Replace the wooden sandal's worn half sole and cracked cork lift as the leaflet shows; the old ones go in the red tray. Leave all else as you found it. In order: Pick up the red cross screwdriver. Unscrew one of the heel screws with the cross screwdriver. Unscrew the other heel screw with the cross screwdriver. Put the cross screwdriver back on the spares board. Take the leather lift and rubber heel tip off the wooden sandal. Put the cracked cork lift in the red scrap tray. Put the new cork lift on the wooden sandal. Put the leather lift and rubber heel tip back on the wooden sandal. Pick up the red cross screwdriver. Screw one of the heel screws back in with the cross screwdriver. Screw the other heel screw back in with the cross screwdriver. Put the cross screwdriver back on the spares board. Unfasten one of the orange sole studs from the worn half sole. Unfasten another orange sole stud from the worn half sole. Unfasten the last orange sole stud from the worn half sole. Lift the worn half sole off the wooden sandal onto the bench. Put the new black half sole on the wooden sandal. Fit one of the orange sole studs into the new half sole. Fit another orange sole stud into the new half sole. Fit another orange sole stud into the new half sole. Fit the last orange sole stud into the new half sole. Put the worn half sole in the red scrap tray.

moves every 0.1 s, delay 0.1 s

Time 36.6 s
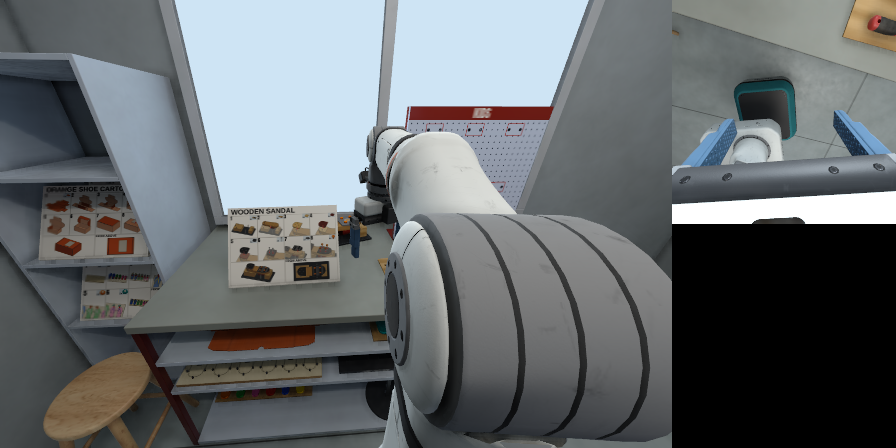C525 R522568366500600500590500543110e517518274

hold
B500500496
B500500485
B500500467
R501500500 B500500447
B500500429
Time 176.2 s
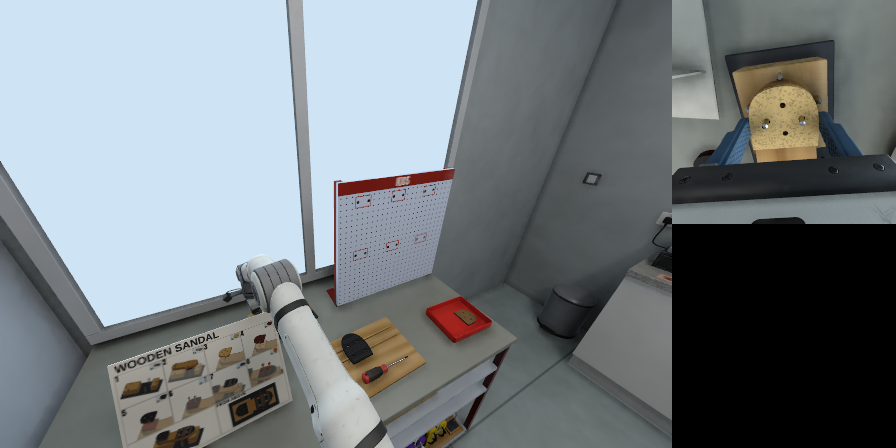C525 R416684418501600500442501582075e463581351

hold
hold
hold
hold
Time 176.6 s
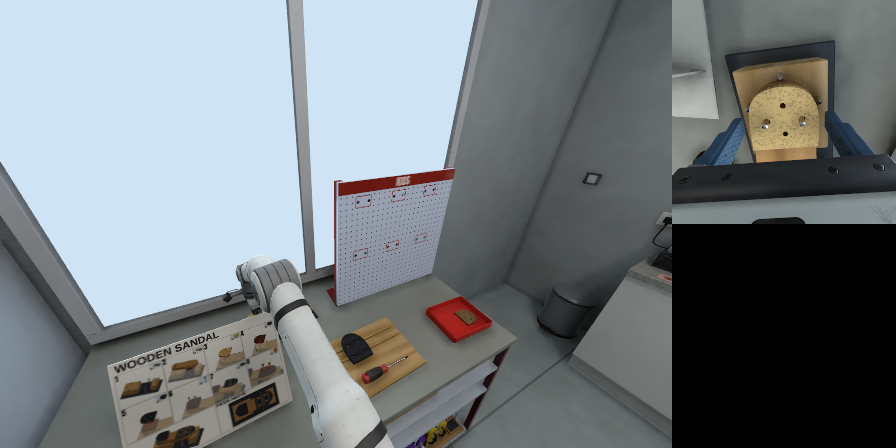C525 R417684418501600500441501581093e463581351

R500498500
R500494500
R502487500
R510479504
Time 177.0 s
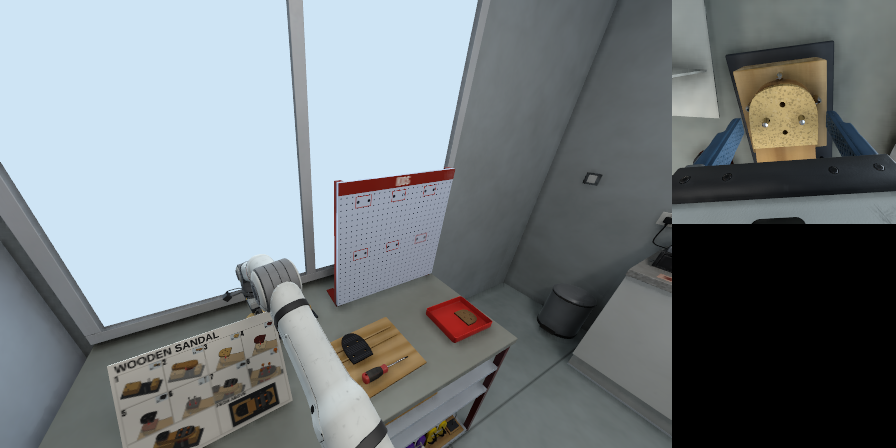C525 R417682418501600500441501581093e463581351

R522475508
R540482509
R553493505
R560501496500501500500
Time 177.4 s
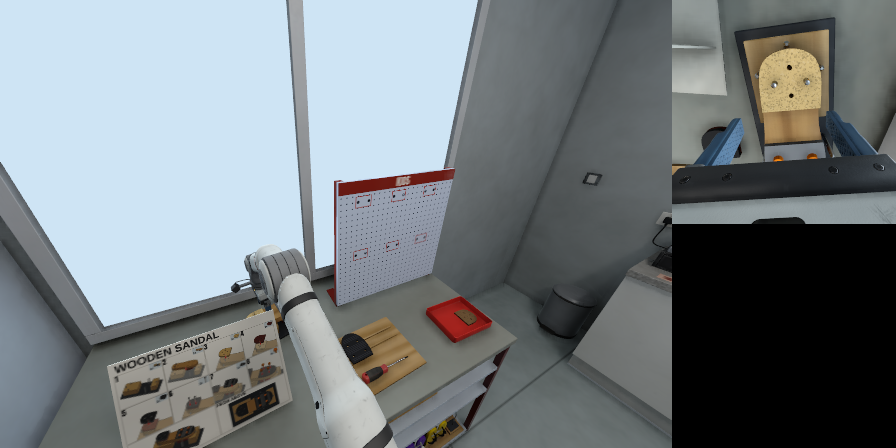C525 R428675421500600500441500581093e469574351

R560502487
R559502478
R556504474
R551514473
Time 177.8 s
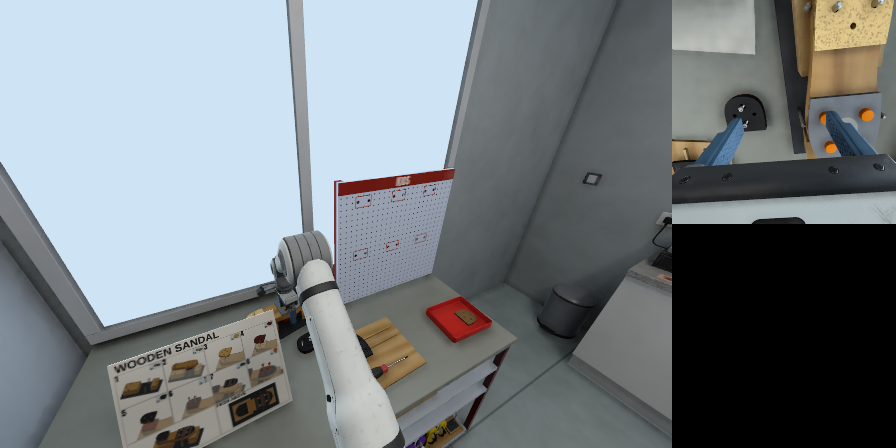C525 R452676415500600500442500582093e481561349

R543525475
R530534482
R516536490
R506530496
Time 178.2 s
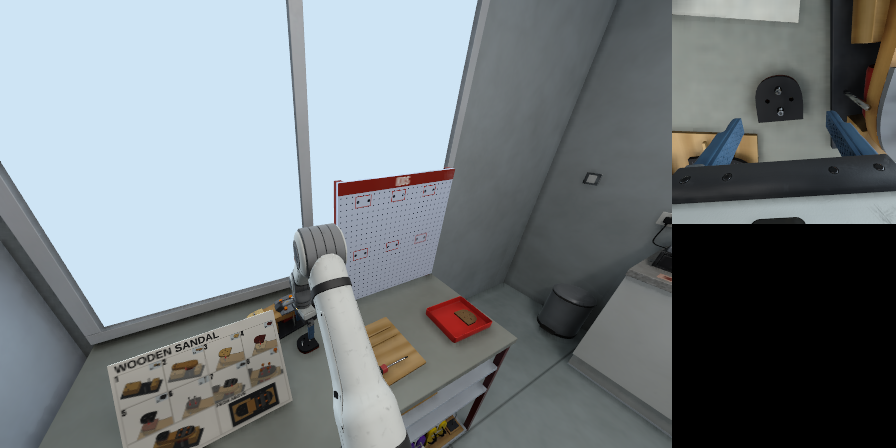C525 R467686407500600500442500582093e488557349

R503520498
R502509499
hold
hold
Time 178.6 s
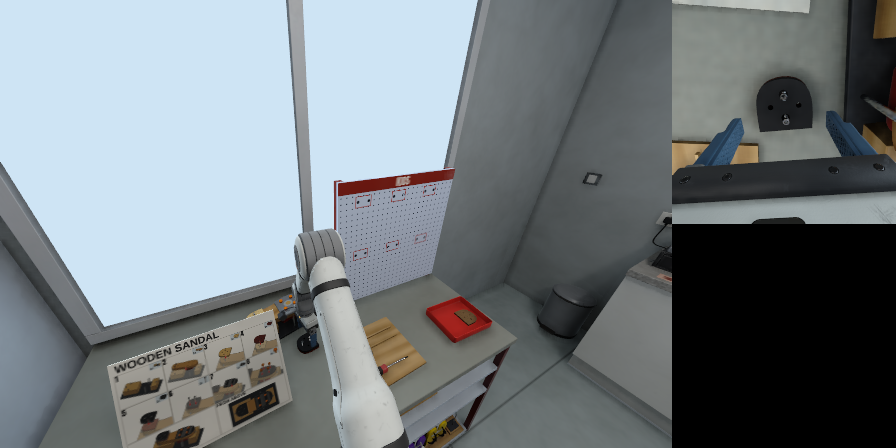C525 R468693406500600500442500581093e488561352

hold
R500507500
R500515500
R500523500
R500524500
